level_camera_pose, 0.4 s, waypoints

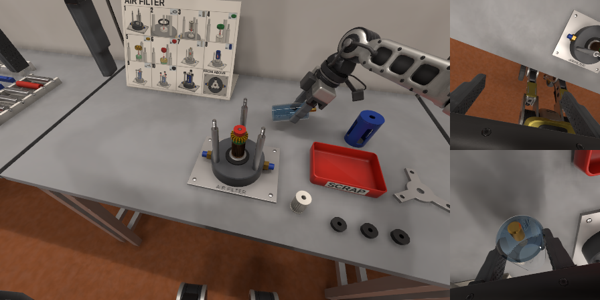R 207 362 449, -37 92 9, -23 0 -97, 50. L -204 109 233, 0 100 0, 100 0 -9, 110. Base. Head 5 50. Camera 423, 0 77 64, 100 0 0
R552590362463592509477500403050 L449527308500600500600500491110 B500500500 E500500

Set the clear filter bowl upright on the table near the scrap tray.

R555583361508600498477500403030 E500499
